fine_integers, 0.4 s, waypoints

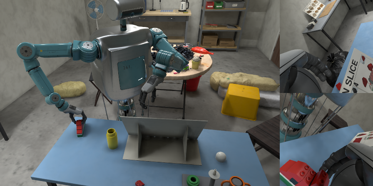R 83 -386 84, -1 1 -100, 45 89 0, 26, tips 15 25 125, 24 66 125, 6 66 125. L 479 -133 338, 0 0 -100, -25 97 0, 48, tips 15 -15 124, 24 -78 126, 6 -78 125. Base. Camera 1100 -588 859, -72 47 -52, 56 82 -3
8335,-38566,8410,-7199,-30471,-45,2585,1494,2504,12453,2377,6577,12547,636,6602,12519,47932,-13312,33767,-3990,31140,-19,4783,1534,-1540,12382,2366,-7829,12566,642,-7818,12506,0,0,0

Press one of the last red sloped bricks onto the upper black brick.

8356,-38550,8738,-7595,-30381,-34,1128,1610,4809,11760,2166,5421,12250,621,5538,12145,47930,-13320,33765,-3990,31141,-17,4804,1537,-1536,12377,2412,-7798,12573,639,-7738,12501,-3,-4,-2
